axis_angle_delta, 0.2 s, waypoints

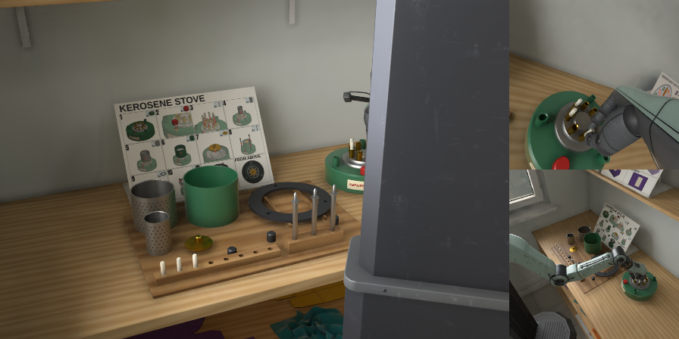R 746 135 128, 1 1 -100, 100 8 1, 0, tips 20 43 148, 22 67 150, 8 53 76, -14 51 68. Base. Camera -787 89 721, 88 23 -41, 24 -97 -2

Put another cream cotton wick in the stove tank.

position: 0.0 -0.1 -0.4; rotation: -0.24 0.80 0.55 0.9; thumb: 0.1 0.9 -0.2; index: 0.1 -1.0 -0.3; middle: 0.0 0.0 0.0; ring: 0.0 0.0 0.0
base: 0.0 0.0 0.0
